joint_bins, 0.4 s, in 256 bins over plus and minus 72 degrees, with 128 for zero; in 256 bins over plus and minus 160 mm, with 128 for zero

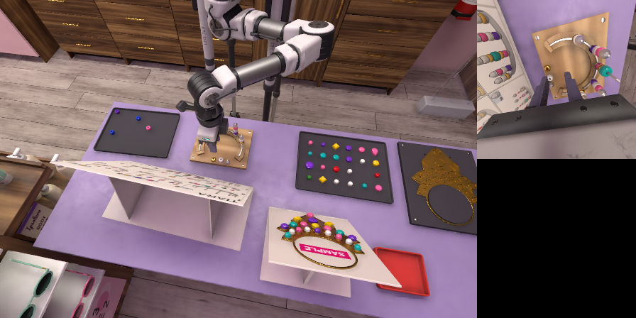R joints -75 102 82 112 76 93 41, 669 130 80, 0 0 -100, -98 -18 0, 31. Torso joints 596. Base. Camera 1027 354 714, -46 -19 -87, -35 93 -1

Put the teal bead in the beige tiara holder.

112 131 114 148 117 132 122 72 128 128 128 128
